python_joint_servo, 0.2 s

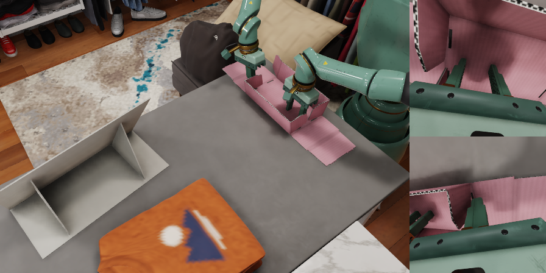R joints 111 51 -123 95 -89 63 16, 527 -252 31, 0 26 -97, 0 -97 -26, 0. L joints 94 -4 -102 73 113 -93 105, 491 -63 15, 1 0 -100, -1 -100 0, 45. Torso joints 257. Base. Camera 1216 447 925, -36 -51 -78, -82 57 0
right.servo_j([1.929, 0.896, -2.151, 1.660, -1.545, 1.095, 0.288])
right.gripper.move(0.000)
left.servo_j([1.635, -0.076, -1.775, 1.266, 1.969, -1.625, 1.841])
left.gripper.move(0.045)
torso.move(0.257)
base.move(0.000, 0.000, 0.000)

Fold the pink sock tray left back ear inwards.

right.servo_j([1.941, 0.973, -2.165, 1.667, -1.548, 1.119, 0.209])
left.servo_j([1.627, -0.080, -1.780, 1.260, 1.960, -1.620, 1.841])
